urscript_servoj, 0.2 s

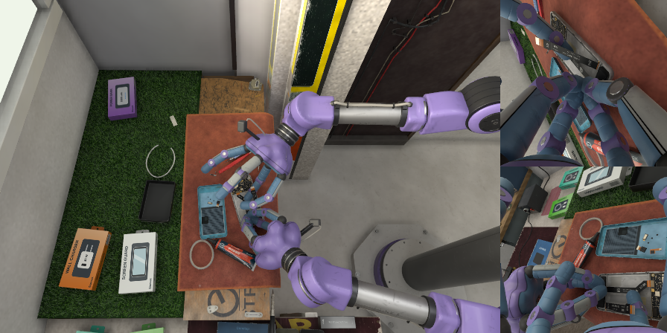R joints 41 -13 41 72 -62 116, 801 109 123, 43 81 -41, -19 -36 -91, 195, tips 0 -110 179, 109 0 179, 0 111 178, -30 0 179. L joints 18 1 71 59 -57 5, 754 135 28, 65 -50 -57, -75 -31 -58, 0, tips 0 7 179, 10 -1 180, 0 -9 179, -10 -1 180. Camera 707 372 891, 10 -41 -91, -96 -26 2
servoj([0.7097, -0.2212, 0.7242, 1.2609, -1.0814, 2.0297]) # right
rq_move(0) # right
set_thumb([0.000, -0.110, 0.179]) # right
set_index([0.109, 0.000, 0.179]) # right
set_middle([0.000, 0.111, 0.178]) # right
set_ring([-0.030, 0.000, 0.179]) # right
servoj([0.3071, 0.0223, 1.2425, 1.0301, -0.9957, 0.0812]) # left
rq_move(255) # left
set_thumb([0.000, 0.007, 0.179]) # left
set_index([0.010, -0.001, 0.180]) # left
set_middle([0.000, -0.009, 0.179]) # left
set_ring([-0.010, -0.001, 0.180]) # left

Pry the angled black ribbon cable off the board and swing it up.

servoj([0.7044, -0.2228, 0.7451, 1.2527, -1.0915, 2.0494]) # right
set_middle([0.000, 0.109, 0.179]) # right
servoj([0.3092, 0.0220, 1.2321, 1.0317, -0.9941, 0.0766]) # left
set_thumb([0.000, -0.023, 0.157]) # left
set_index([-0.033, 0.000, 0.144]) # left
set_middle([0.000, 0.033, 0.145]) # left
set_ring([0.033, 0.000, 0.145]) # left
